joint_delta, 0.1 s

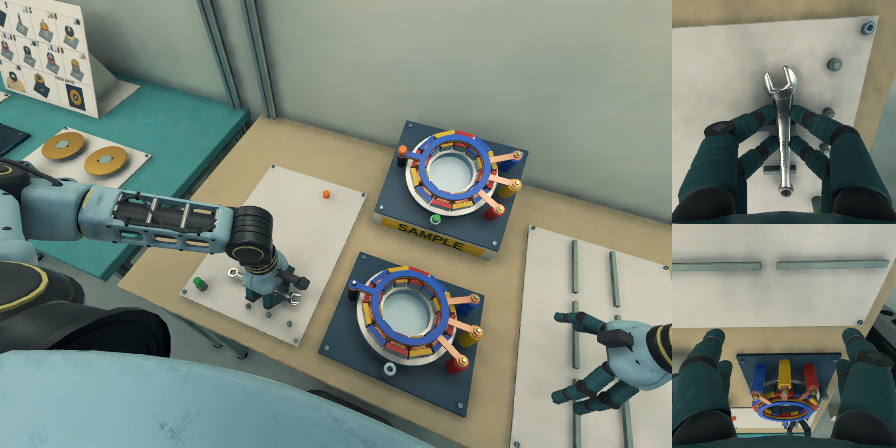R joints 81 86 -106 123 -92 60 35, 351 -290 987, 0 26 -97, -100 1 0, 112, tips 19 -66 132, 19 66 131, -19 66 131, -19 -66 131. L joints 48 70 -90 127 53 -69 61, 300 241 904, 0 0 -100, -100 6 0, 9, tips 18 12 131, 19 -14 131, -19 -12 131, -19 13 130. Torso joints 843. Base. Camera 118 26 1530, 51 21 -83, 38 -93 0

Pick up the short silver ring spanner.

Rt500500500i500500500m500500500r500499500 L502504502506503496500491t500485493i500524488m500521489r500480490 B500500500
